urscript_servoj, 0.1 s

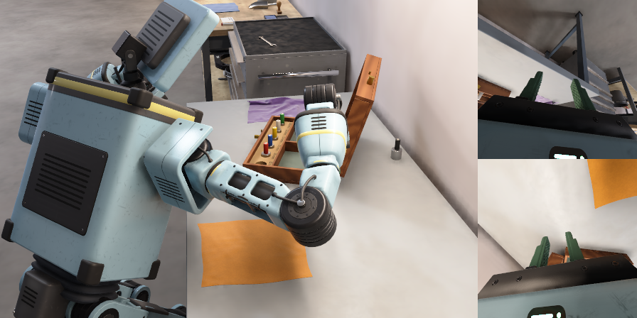R joints 141 103 -78 129 98 -107 -9, 322 -483 142, 20 -5 -98, -56 81 -16, 32. L joints 91 58 -45 125 69 -89 32, 519 254 73, 46 -20 -86, 40 92 1, 56. Torso joints 329. Base. Camera -744 -988 794, 71 53 -47, 58 -81 -4
servoj([2.4660, 1.7991, -1.3581, 2.2577, 1.7187, -1.8740, -0.1496]) # right
rq_move(181) # right
servoj([1.5953, 1.0143, -0.7823, 2.1756, 1.2115, -1.5477, 0.5640]) # left
rq_move(125) # left
set_torso([0.329])
set_base([0.000, 0.000, 0.0000])

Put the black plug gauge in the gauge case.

servoj([2.4610, 1.8000, -1.3637, 2.2568, 1.6927, -1.8429, -0.1713]) # right
